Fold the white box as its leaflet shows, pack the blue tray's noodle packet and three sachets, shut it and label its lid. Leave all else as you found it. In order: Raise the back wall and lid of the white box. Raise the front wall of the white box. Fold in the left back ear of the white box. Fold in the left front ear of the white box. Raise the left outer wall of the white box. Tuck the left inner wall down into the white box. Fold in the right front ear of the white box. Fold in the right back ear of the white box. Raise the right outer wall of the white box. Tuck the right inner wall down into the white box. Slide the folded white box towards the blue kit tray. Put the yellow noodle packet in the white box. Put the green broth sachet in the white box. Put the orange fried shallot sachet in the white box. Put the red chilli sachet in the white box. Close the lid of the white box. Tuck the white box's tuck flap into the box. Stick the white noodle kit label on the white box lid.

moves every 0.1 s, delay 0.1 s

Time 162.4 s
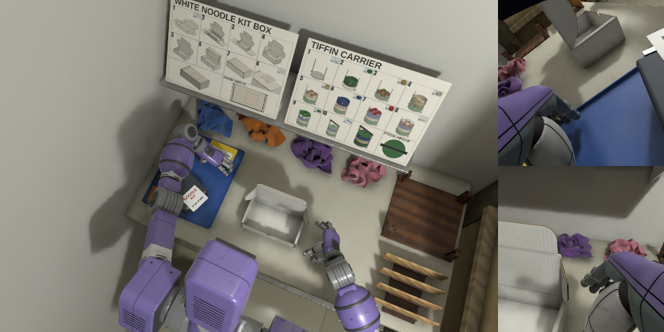C567 R550843330455586523545500589096t515490624i521603625m504604625r488604622e588820229 L459874409501600500407501537096t515518620i521391623m504388621r488387617e426817351

L504484520513501494500i500490493r500495496
L506491526517501493500i501493494r500496497
L506496526517501493500i501493494
L504499517511501495500i501493494
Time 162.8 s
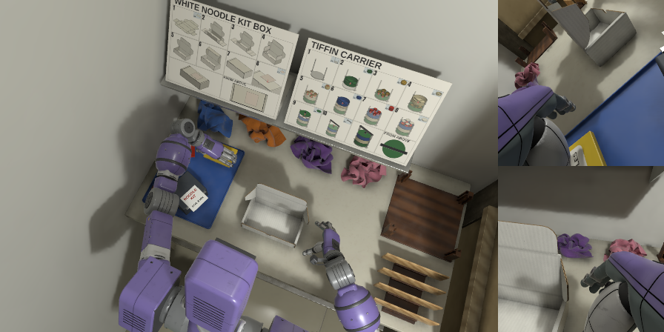C567 R550842330455586523545500589096t515490624i521603625m504604625r488604622e588820229 L460866416507599514407501538096t515530613i520380617m504376614r488377611e423817351

Lt500500499i500495494
L500500501i500496495
hold
Li500502500
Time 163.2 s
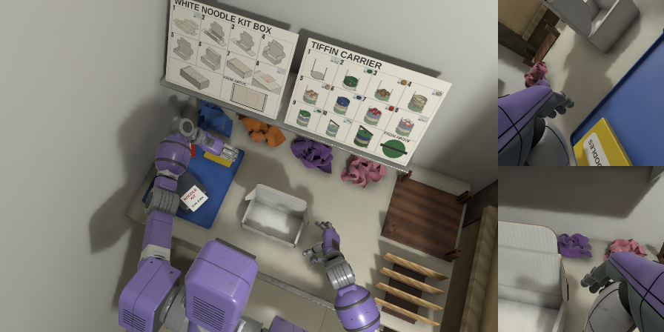C567 R550843330455586523545500589096t515490624i521603625m504604625r488604622e588820229 L462865422512596527408501539096t515531612i521375613m504376614r488375609e423816351

hold
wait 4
R500499500
Re501502501 L500499500e496505500
R500499500e502506503 Le494511500
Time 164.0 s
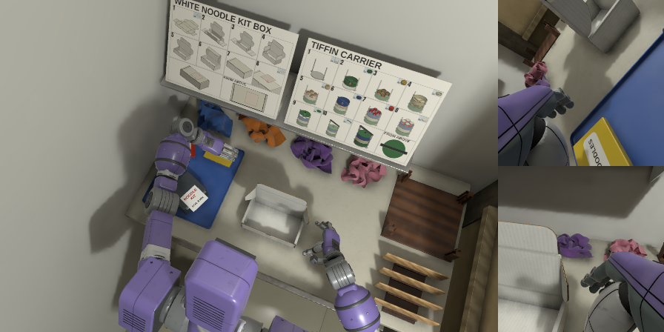C567 R550842330455586523545500589096t515490624i521603625m504604625r488604622e588820229 L462865422512596527408501539096t515531612i521376612m504376614r488375609e423816351

Re503509504 Le494515501
Re504510505 L500498500e494516501
Re504511506 Le494517502
Re504513507 L500499500e495518503
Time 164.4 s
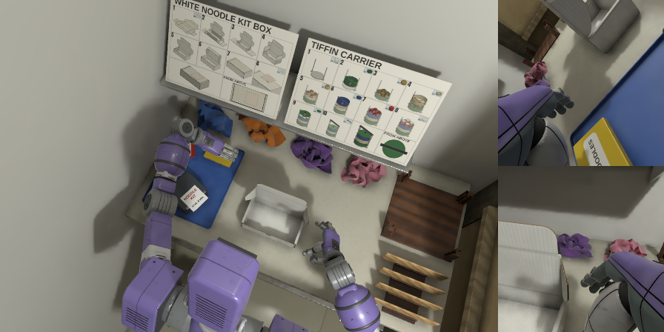C567 R550842330455586523545500589096t515490624i521603625m504604625r488604622e590824230 L462865422512596527408501539096t515531612i521376612m504376614r488375609e421822351

Re504513507 Le496517503
Re504512507 L500500500e497515503
R500500500e503512507 Le497513503
Re503510506 L500500500e498511503
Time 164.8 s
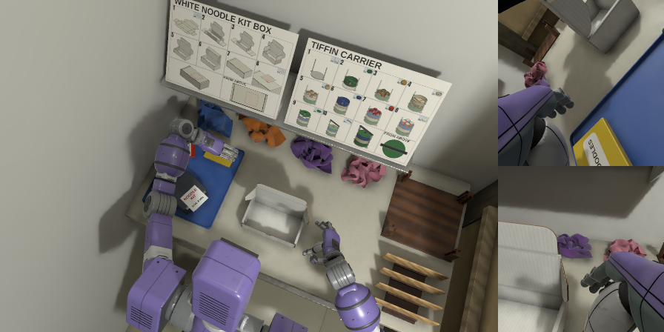C567 R550842330455586523545500589096t515490624i521603625m504604625r488604622e591829233 L462865422512596527408501539096t515531612i521376612m504376614r488375609e419830352

R500501500e502508505 L500501500e499509502
Re501505503 Le500505501
hold
hold
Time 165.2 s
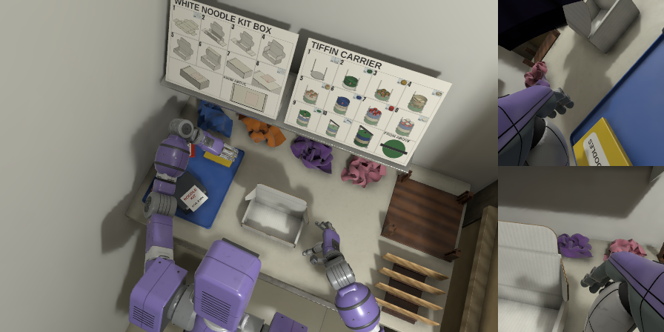C567 R550842330455586523545500589096t515490624i521603625m504604625r488604622e592833236 L462865422512596527408501539096t515531612i521376612m504376614r488375609e418833353

hold
hold
L501512501494501503500
L502522502489501505500
L502526501491501504500
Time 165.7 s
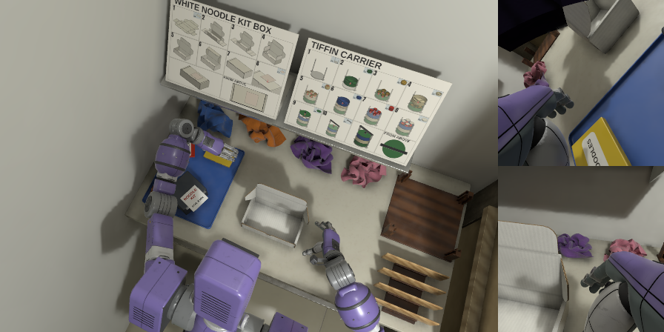C567 R550842330455586523545500589096t515490624i521603625m504604625r488604622e592833235 L462867422511597523408501539096t515531612i521376612m504376614r488375609e420832354

L500524500496500503500
L499520500
L500515500
L500508500500500500500
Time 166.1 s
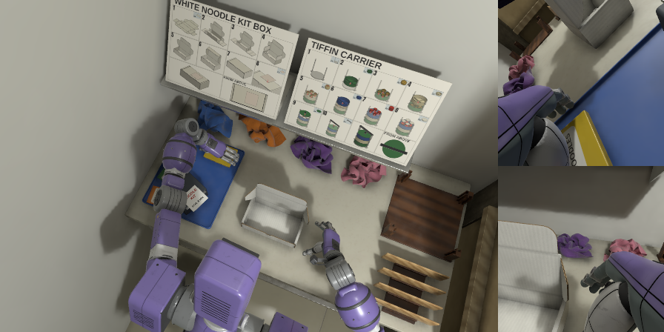C567 R550842330455586523545500589096t515490624i521603625m504604625r488604622e592833235 L462878422507599515408501540096t515531612i521376612m504376614r488375609e428827357

L500503500
hold
L500500500
Lt500499501i500503502m500503502r500503502
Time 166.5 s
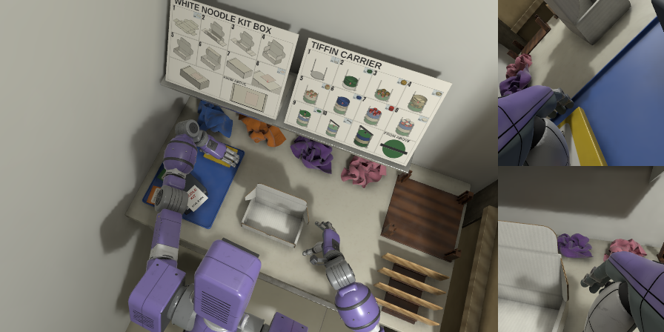C567 R550843330455586523545500589096t515490624i521603625m504604625r488604622e592833235 L462880422507599515408501540096t515531612i521376612m504376614r488375609e429827357

Lt500493505i500509506m500508506r500508506
Lt500489507i500512508m500512508r500512508
Lt500490506i500511508m500512508r500511508
Lt500493504i500511507m500512507r500511507
Lt500500501i500502501m500500499r500504503
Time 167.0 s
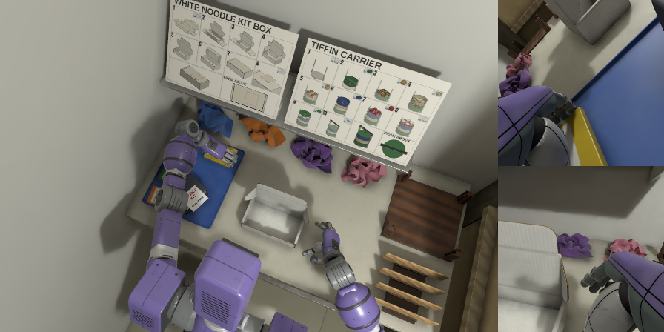C567 R550843330455586523545500589096t515490624i521603625m504604625r488604622e592833235 L462880422507599515408501540096t515523617i521386619m504385620r488384616e429827357

Lt500502498i500503500m500499498
R500500501 Lt500495501i500504500m500499498
Lt500492502m500502500
Lt500491503i500507503m500506502r500503501
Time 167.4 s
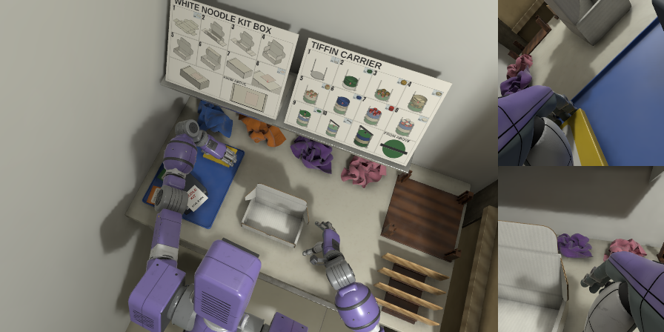C567 R550843330455586523545500589096t515490624i521603625m504604625r488604622e592833236 L462880422507599514408501540096t515523617i521388620m504387621r488389620e429827357

Lt500491503i500508503
Li500510504m500506503
Lt498493502r500504501
hold
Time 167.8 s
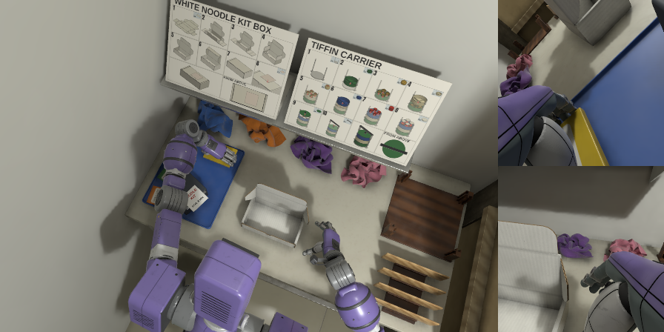C567 R550842330455586523545500589096t515490624i521603625m504604625r488604622e592833236 L462879422507599514408501540096t516519619i521388620m504388622r487389620e429827357

hold
L500498500
L500492500
L499479495
L498468487
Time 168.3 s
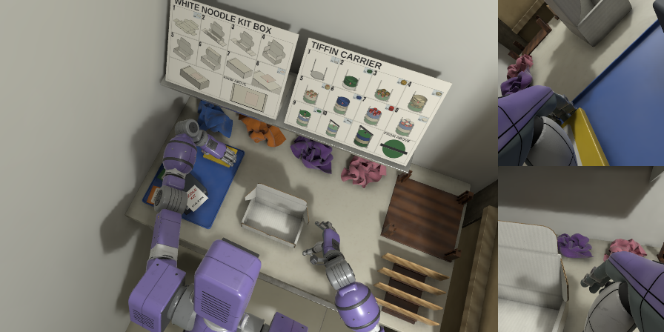C567 R550843330455586523545500589096t515490624i521603625m504604625r488604622e592833236 L462879422507599514408501540096t516519619i521388621m504389623r487389620e428827357

L496466478
L495469469t497493502
L494471462e467518486
L493473461e462508487
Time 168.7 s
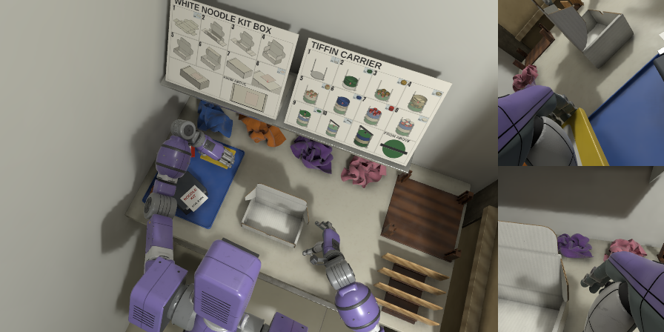C567 R550842330455586523545500589096t515490624i521603625m504604625r488604622e592833236 L461866415506599515408500540096t516519619i521388621m504389623r487390620e416836352

L495481470e470500491
L498492487e487498496
L500499498
hold
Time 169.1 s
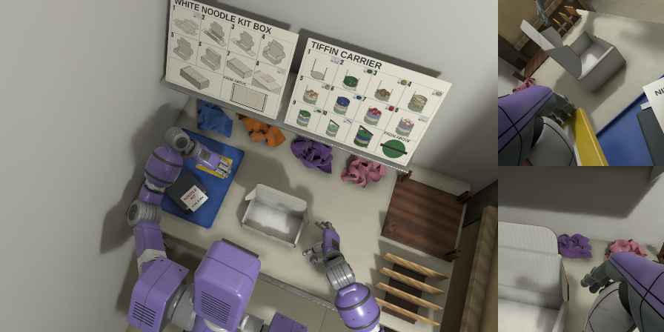C567 R550842330455586523545500589096t515490624i521603625m504604625r488604622e592833236 L459856400506599515408500540096t515519619i521388621m504389623r487390620e404838348

hold
R500501500
Re499497498 Le500497499
R500501500e498494496 L500501500e500494498
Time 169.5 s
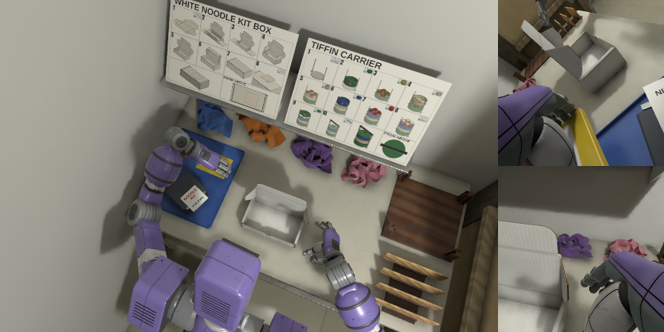C567 R550843330455586523545500589096t515490624i521603625m504604625r488604622e592833236 L459856400507599514408500540096t515519619i521388621m504389623r487390620e404838348

Re497491494 Le500492496
Re497489493 Le500490496
Re497488493 Le500488496
Re496487493 Le500488495
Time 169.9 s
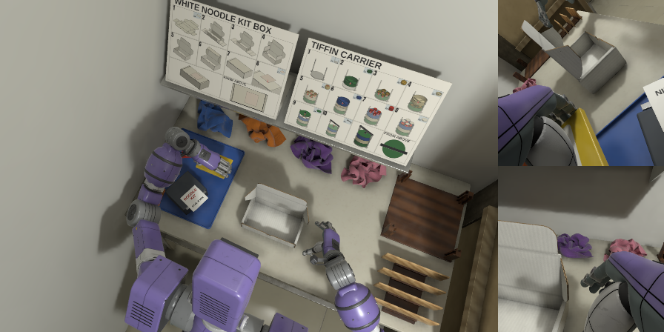C567 R550843330455586523545500589096t515490624i521603625m504604625r488604622e591830233 L459856400507599514408501540096t515519619i521388621m504389623r487390620e404834346

Re496487493 Le501487495
Re496488494 Le501487495
Re496489495 L500500500e501487496
R500500500e497490496 L500499500e501489497
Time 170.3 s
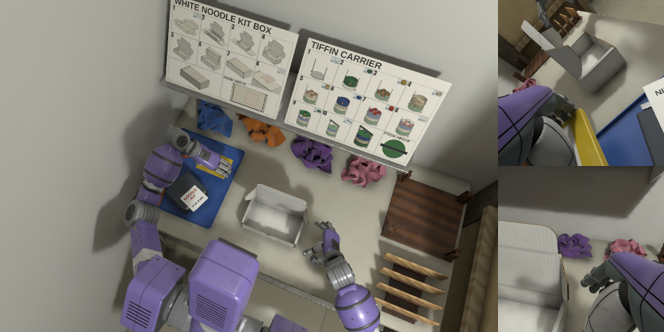C567 R550843330455586523545500589096t515490624i521603625m504604625r488604622e589824230 L459856400507599514408501540096t515519619i521388621m504389623r487390620e405829344

R500499500e498493497 Le501492498
Re499496498
Lr501503501
hold
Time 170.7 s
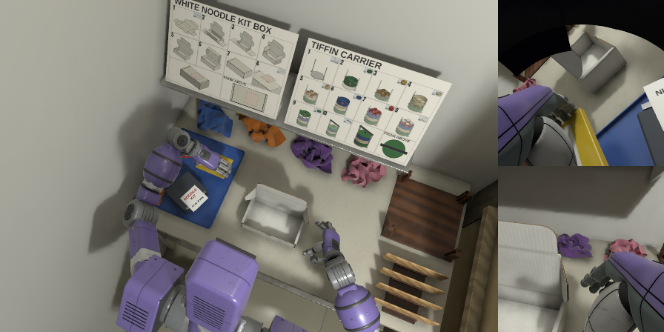C567 R550843330455586523545500589096t515490624i521603625m504604625r488604622e588821229 L459856400507599514408501540096t515519619i521388621m504389623r487390620e405825343

hold
L498497478500494500500
L495495455500489500500
L495495445500488500500
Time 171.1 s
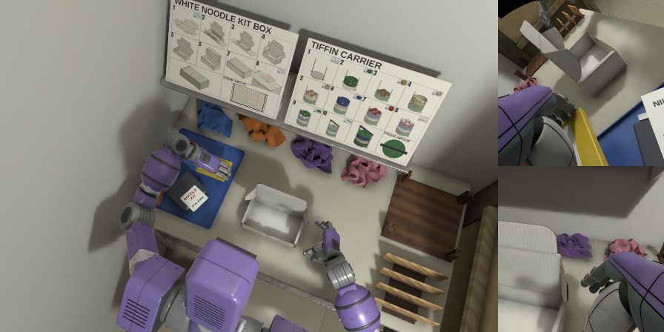C567 R551843331455586523545500589096t515490624i521603625m504604625r488604622e588821229 L458856394506599515406500534096t515519619i521388621m504389623r488390620e402827340

L499495446499489499500
L508496448499492499500
R500500500 L516496449499494500500
L521497450499495500500
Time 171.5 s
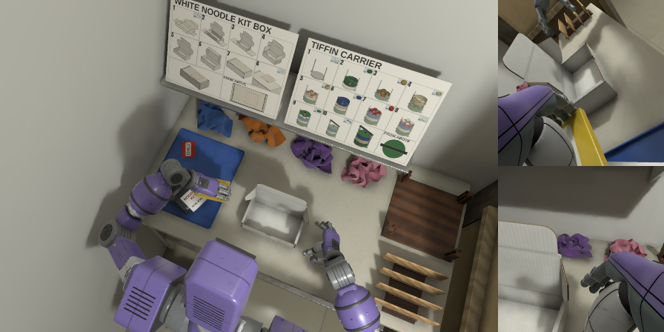C567 R550843330455586523545500589096t515490624i521603625m504604625r488604622e588821229 L460854371504599516402500520096t515519619i521388621m504389623r488390620e386831326

L524498453499497499500
L531499460500498499500
L539499467
L545500473499501500500
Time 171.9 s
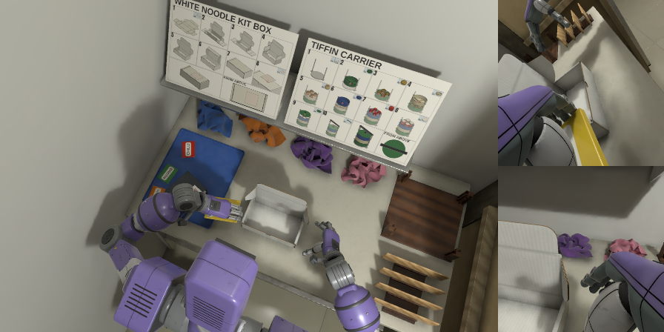C567 R550843330455586523545500589096t515490624i521603625m504604625r488604622e588821229 L473853352503599516401501515096t515519619i521388621m504389623r488390620e386835323

L548501479499502500500e547519512
L550502482500502500500e551518510
L550504486500503500500
L550507495500505499500
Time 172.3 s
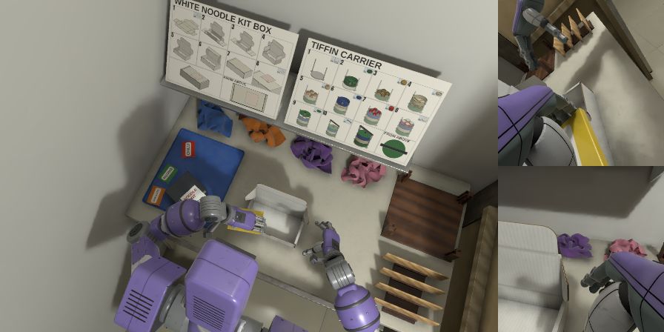C567 R550843330455586523545500589096t515490624i521603625m504604625r488604622e588820229 L494854343503599515402500518096t515519619i521388621m504389623r488390620e405843328

L548511506500507499500
L542520514500508499500
L534529517500508499500
L520540512501506499500
